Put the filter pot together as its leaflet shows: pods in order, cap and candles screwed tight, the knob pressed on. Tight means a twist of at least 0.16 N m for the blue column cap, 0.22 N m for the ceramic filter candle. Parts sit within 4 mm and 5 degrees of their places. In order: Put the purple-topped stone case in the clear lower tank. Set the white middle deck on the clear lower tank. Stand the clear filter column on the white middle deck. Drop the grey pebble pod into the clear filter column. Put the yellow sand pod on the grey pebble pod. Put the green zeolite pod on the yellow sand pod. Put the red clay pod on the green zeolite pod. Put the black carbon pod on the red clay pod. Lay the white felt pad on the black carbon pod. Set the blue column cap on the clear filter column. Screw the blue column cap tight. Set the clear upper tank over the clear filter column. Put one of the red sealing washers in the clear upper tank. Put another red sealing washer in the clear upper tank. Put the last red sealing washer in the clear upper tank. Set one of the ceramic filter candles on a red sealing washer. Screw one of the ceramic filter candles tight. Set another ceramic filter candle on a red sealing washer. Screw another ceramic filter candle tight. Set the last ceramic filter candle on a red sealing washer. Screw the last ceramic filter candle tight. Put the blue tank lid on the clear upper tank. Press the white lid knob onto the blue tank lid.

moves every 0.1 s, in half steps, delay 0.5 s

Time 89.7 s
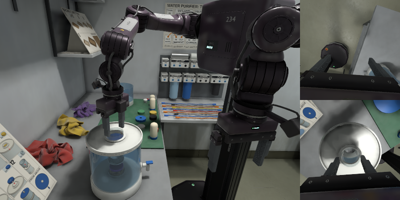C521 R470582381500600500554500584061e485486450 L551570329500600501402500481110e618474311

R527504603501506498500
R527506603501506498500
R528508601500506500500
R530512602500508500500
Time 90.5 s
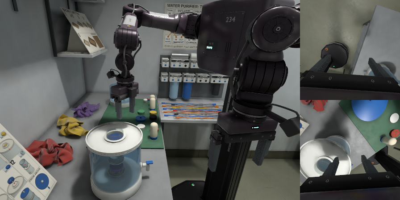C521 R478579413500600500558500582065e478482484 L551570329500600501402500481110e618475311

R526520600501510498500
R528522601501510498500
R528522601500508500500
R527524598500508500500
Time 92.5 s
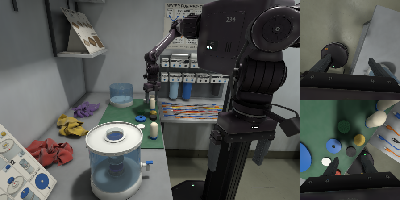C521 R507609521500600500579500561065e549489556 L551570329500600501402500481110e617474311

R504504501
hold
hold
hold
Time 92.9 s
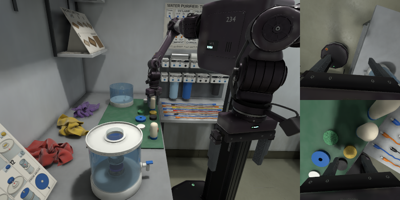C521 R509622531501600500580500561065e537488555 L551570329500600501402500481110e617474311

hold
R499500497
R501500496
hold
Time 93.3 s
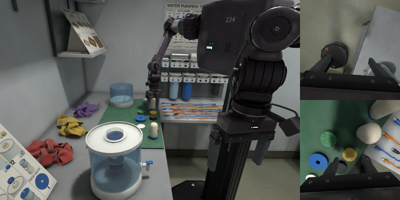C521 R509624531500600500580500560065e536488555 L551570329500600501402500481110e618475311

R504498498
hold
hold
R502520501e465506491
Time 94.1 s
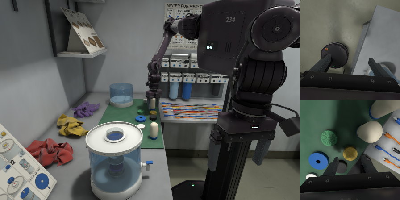C521 R509624530500600500580500560065e536488555 L551570329500600501402500481110e618474311

hold
hold
R502498501500500500460
R500498500500500500460
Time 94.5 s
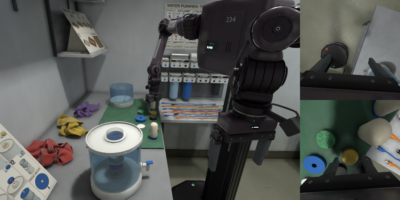C521 R509632530501600500580499561065e522491550 L551570329500600501402500481110e617474311

R500498500500500500460
hold
R503500499500500500460
R503500499501500503490
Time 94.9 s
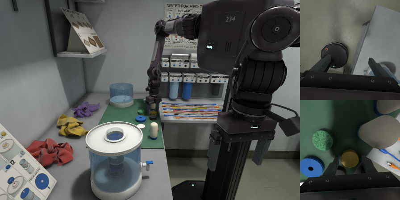C521 R510634530500600500580500560065e521492549 L551570329500600501402500481110e618474311

R503496499500500500490
R503478499500500500490
R500458500e539472517 Le497498501
R503452499e537468513
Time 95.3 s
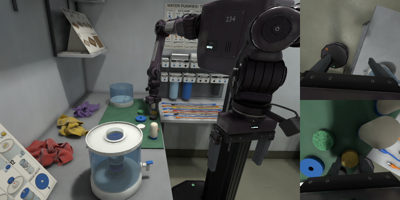C521 R509634530501600500580499560051e521492549 L551570329500600501402500481110e617474311

R504460501e526472508
R501476498e512482503
R501492498
hold
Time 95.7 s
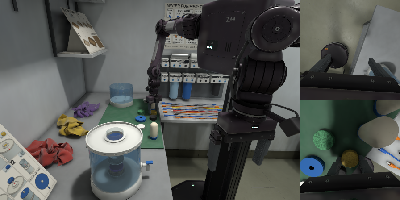C521 R509631530500600500580500560050e526489551 L551570329500600501402500481110e617474311

hold
hold
hold
R503498502
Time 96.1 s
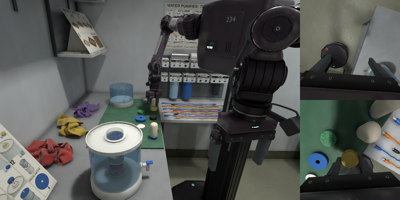C521 R509624530500600500580500560050e529485553 L551570329500600501402500481110e617474311

R503498502
hold
hold
R502476497
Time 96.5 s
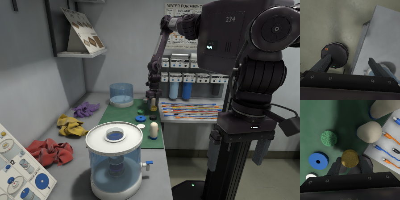C521 R509624530500600500580500560050e529485553 L551570329500600501402500481110e617474311

R501452488
R495436468
R490428447
R483434428
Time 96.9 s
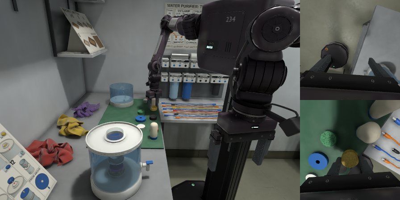C521 R510624531500600500580500560050e529485553 L551570329500600501402500481110e617474311

R479444418
R477454409e477522499
R476458407e457534492
R478462408e440536486
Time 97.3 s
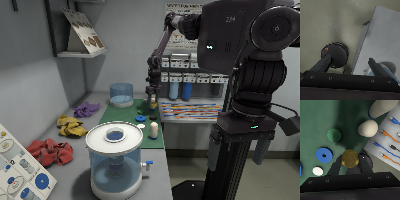C521 R508611524500600500580500560050e538479554 L551570329500600501402500481110e617474311

R479464406e428538478
R478466405
R478468405
R477470402
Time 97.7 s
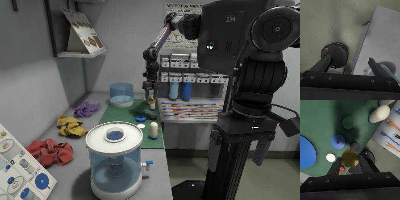C521 R503600505500600500580500560050e533483554 L551570329500600501402500481110e617474311

R477470402
R477470402
R479472403
R479474403e422506408
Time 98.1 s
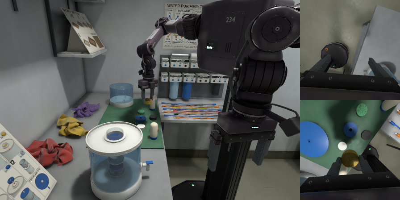C521 R497593484500600500580500560050e516491547 L551570329500600501402500481110e617474311

R478474401e427484402
R477474402e437470401
R477476402e445458395
R477478402e458450391 Le496502499
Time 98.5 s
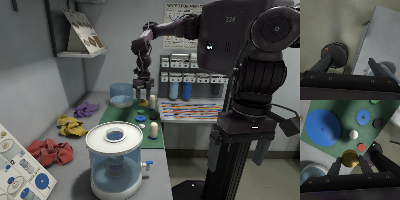C521 R491587462500600500580500560050e497497532 L551570329500600501402500481110e618474311

R477478402e470444388
R476480404e481452393
R476480404e492458395
R476484404e499470398
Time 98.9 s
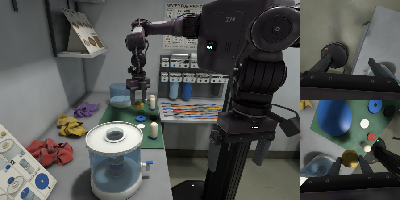C521 R486581440500600500580500560050e483491510 L551570329500600501402500481110e618474311

R474484403
R474488403
R477490402
R479498410
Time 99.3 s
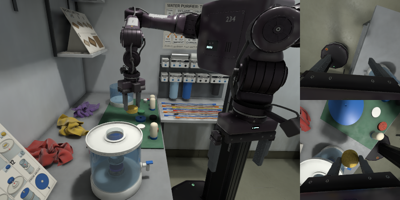C521 R480577418500600501580499560050e478480486 L551570329500600501402500481110e618474311

R481502422
R487508445497498501500
R493514468
R495510489
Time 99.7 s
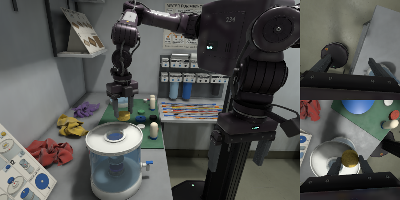C521 R474575395500600501580499560050e480479464 L551570329500600501402500481110e618475311

R499502502
hold
hold
hold
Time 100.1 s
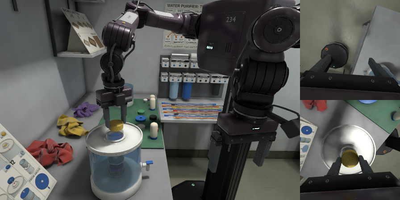C521 R471577381500600500579500561050e484482451 L551570329500600501402500481110e618475311

hold
R501498506
R500498507
hold
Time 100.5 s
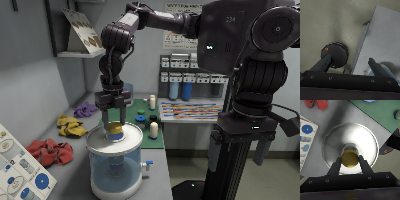C521 R470578381500600499579500561050e485483451 L551570329500600501402500481110e618475311

hold
hold
R501504503
R499508504
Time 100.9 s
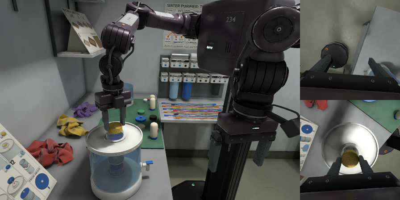C521 R470578381500600500579500561050e485483451 L551570329500600501402500481110e618475311

R499510504
R501512503
R502512504500500500500
R502512504
hold
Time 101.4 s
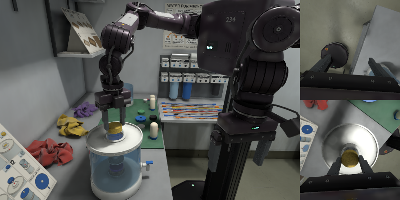C521 R470578382500600500579500561050e485483451 L551570329500600501402500481110e618475311

hold
hold
hold
R502498504500500500514
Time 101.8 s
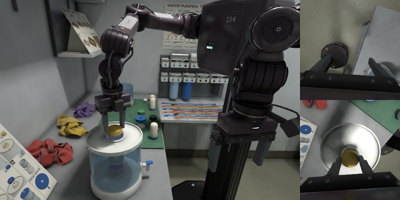C521 R470581382500600500579500561050e485485450 L551570329500600501402500481110e618475311

R501498503500500500511
hold
hold
R502500504
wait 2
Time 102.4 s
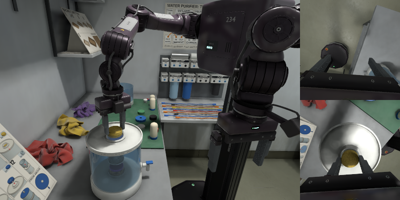C521 R470582382500600500579500561050e485485450 L551570329500600501402500481110e618475311

hold
R503486517
R505476535e490482525
R507478561e482478551
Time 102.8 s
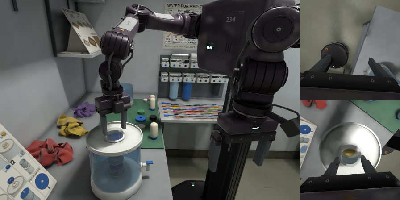C521 R470582382500600500579500561061e485485450 L551570329500600501402500481110e618475311

R509488583500500500504e478484572
R510496599e479492585
R512500603e483494592
R513508606e490500590
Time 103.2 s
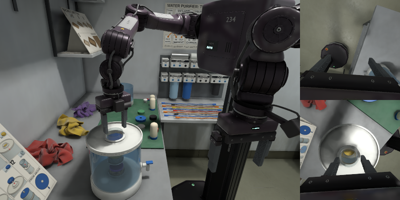C521 R471580385500600500579500561061e483483454 L551570329500600501402500481110e618474311

R511510604e496502587
R512512603e503502589
R514514604
R514516604
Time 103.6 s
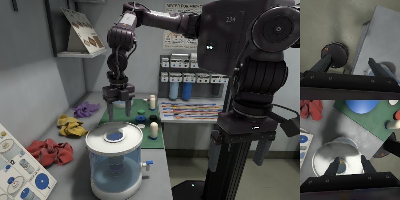C521 R473579405500600500579500561065e479480473 L551570329500600501402500481110e618475311

R512518603500502500500
R512520603
R512520603
R513520601
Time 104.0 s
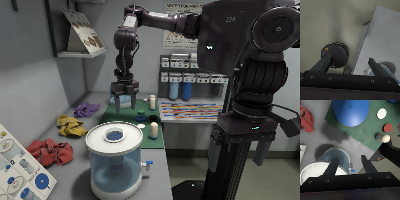C521 R475581427500600500579500561065e479481495 L551570329500600501402500481110e618475311

R512522603
R513524601
R513524601
R512526600
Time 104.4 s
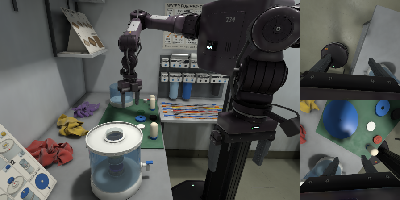C521 R478586450500600499580500560065e486484516 L551570329500600501402500481110e618475311

R512526600
R512528600
R513528598
R513530598e570502536
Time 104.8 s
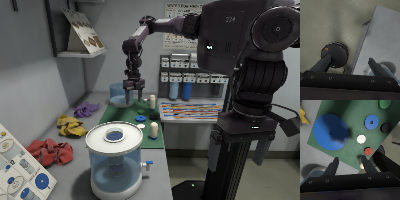C521 R481591472500600500580500560065e501490536 L551570329500600501402500481110e618475311

R512532596e562498526
R512534596
R512538593
R513544591e523488506
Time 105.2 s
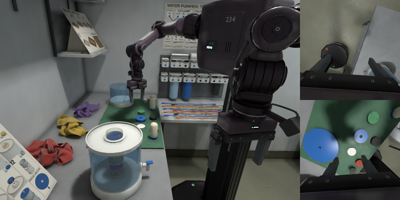C521 R483597494500600500580500560065e520494549 L551570329500600501402500481110e618474311

R512550586500502500500e500482500
R508558571e473484494
R506564552e450490485
R504554529e446496483
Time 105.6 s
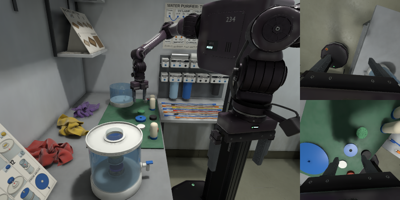C521 R486605516500600500580500560065e533494554 L551570329500600501402500481110e618474311

R505538511e459500486
R503518502e478504493
R503504499e493502500
R503498499e497500501
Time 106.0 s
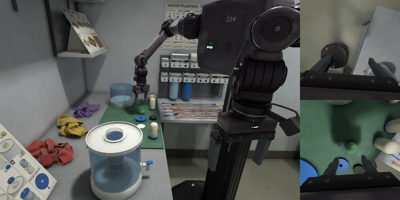C521 R487619531501600500580499560065e529490553 L551570329500600501402500481110e617474311

Re498500499
hold
hold
hold
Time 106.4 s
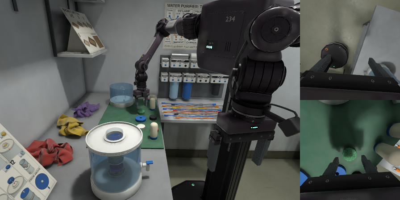C521 R487624533501600500580500560065e523490551 L551570329500600501402500481110e618474311

R502498497
hold
R502498497
hold
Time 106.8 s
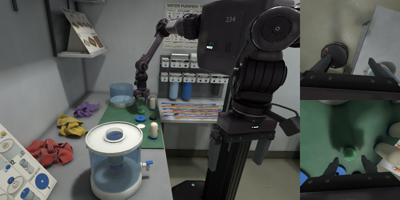C521 R488624533501600500580500560065e523490551 L551570329500600501402500481110e618474311

hold
hold
R502520501
R502540501
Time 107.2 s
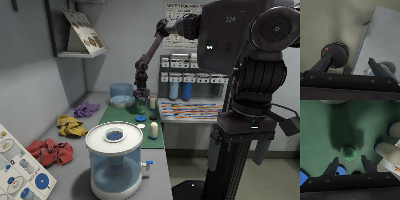C521 R488624532501600500580500560065e523490550 L551570329500600501402500481110e618474311

R500544500
R500536500
R502520501
hold
R503498499
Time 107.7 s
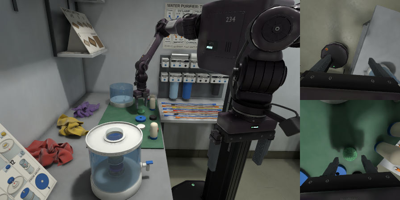C521 R488627533501600500580500560065e519492548 L551570329500600501402500481110e618474311

R501498498502500501460
R501498498500500500460
R501498498500500500460
hold
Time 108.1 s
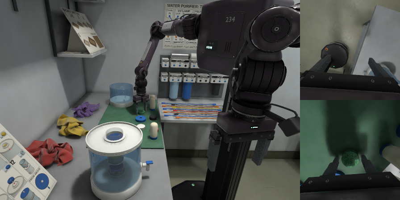C521 R487634533501600500580499560065e514495546 L551570329500600501402500481110e618474311

R503498499500500500460
R503498499499500502490
R503496499500500500490
R504476501500500500490
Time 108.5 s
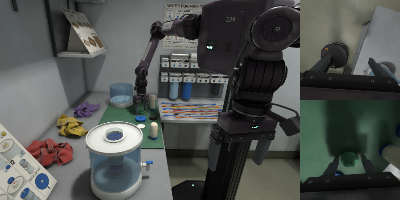C521 R487634533501600500580500560065e514495545 L551570329500600501402500481110e618474311

R503456499e531476521
R502452501e529476517 Le497494501
R502460501
R503478499
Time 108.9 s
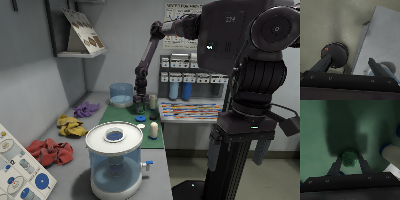C521 R487634533500600500580500560050e514494546 L551570329500600501402500481110e618474311

R499492497
hold
hold
R502476497
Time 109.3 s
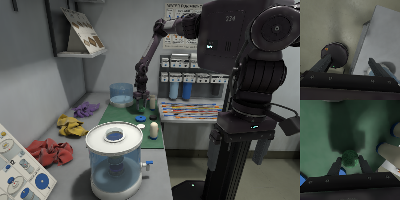C521 R488626533500600500580500560050e521489549 L551570329500600501402500481110e617474311

R501452488
R500434468
R497428447
R495434429
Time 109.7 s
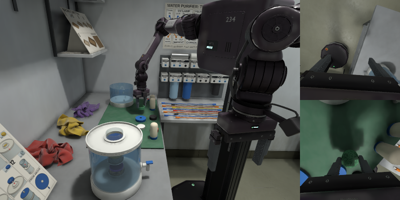C521 R487624533500600500580500560050e521489550 L551570329500600501402500481110e617474311

R493444418
R490452408
R492458405
R493462403
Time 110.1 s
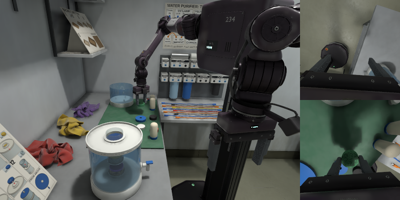C521 R487613528500600500580500560050e529485552 L551570329500600501402500481110e617474311

R493464403500498500500
R491466402
R491468402
R491470402
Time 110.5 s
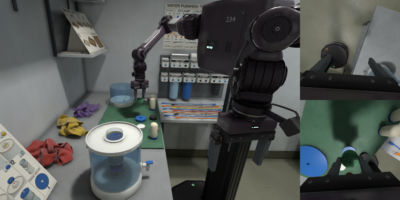C521 R484601509500600500580500560050e525487551 L551570329500600501402500481110e617474311

R491470402
R491470402e425516432
R491472402e426506423
R491472402
